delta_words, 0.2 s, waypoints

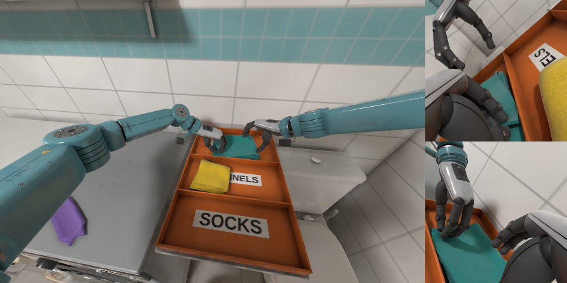R 153 358 421, -28 95 14, -48 -26 84, 64, tips 15 7 124, 21 87 125, 4 87 125. L 23 424 442, 24 97 1, -97 24 -4, 5, tips 15 -37 122, 21 -57 126, 4 -57 126. Base. Head 9 40. Camera 466, 0 65 76, 100 0 0

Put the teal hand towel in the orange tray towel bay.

R right 0 close 1t500500500i500500500m500500500 L right 4 up 5 near 1 tipright 5 open 11t500509503i500492500m500492500 E500500
